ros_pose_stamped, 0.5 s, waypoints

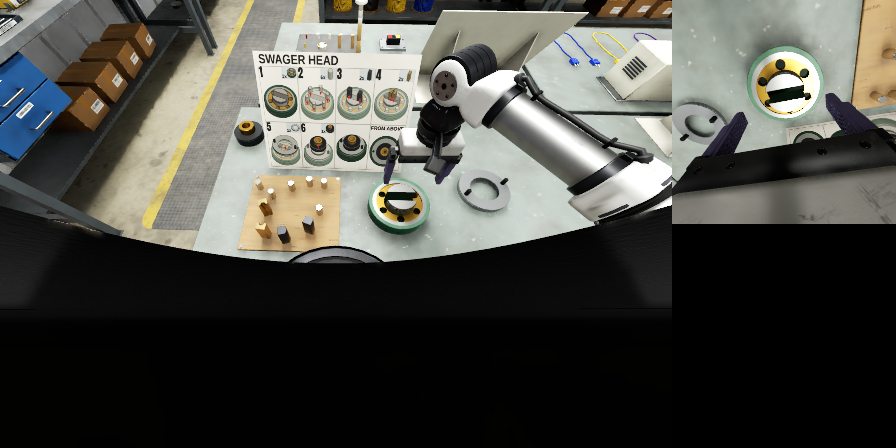R 562 -178 146, 0 0 -100, 0 100 0, 110. Base. Head 0 63. Camera 233 0 558, 45 0 -89, 0 -100 0
pose: {position: {x: 0.5622, y: -0.1783, z: 0.1458}, orientation: {x: 0.001, y: 1.000, z: 0.000, w: 0.000}}
gripper: {position: 0.1100}
base: {forward: 0.0000, left: 0.0000, turn_left: 0.000}
head: {pan: -0.001, tilt: 1.099}

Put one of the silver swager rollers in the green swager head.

pose: {position: {x: 0.5587, y: -0.1134, z: 0.1168}, orientation: {x: 0.001, y: 1.000, z: 0.000, w: 0.000}}
base: {forward: -0.0002, left: 0.0000, turn_left: 0.000}
